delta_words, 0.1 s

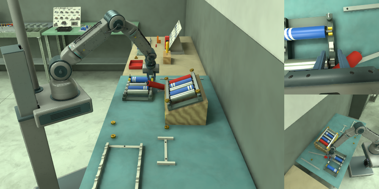R 46 707 1620, 4 92 40, 100 -1 -8, 32. Base. Camera 1637, -1 46 89, 100 3 0

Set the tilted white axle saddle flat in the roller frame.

R right 1 down 8 away 3 tipleft 1 B500500500
